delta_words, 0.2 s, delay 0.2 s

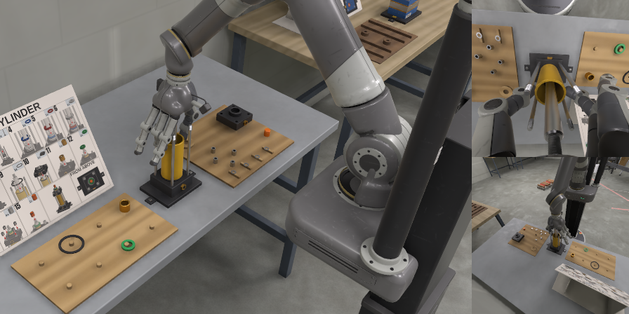R -75 937 1257, -3 100 -2, -62 -4 -78, 52, tips 0 -39 175, 30 101 175, 0 37 178, -30 95 176. Base. Camera 1101, 6 62 79, 100 -10 0

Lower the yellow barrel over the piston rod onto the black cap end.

R right 1 tipaway 0 open 16t500490500i500508495m500510500r500508496
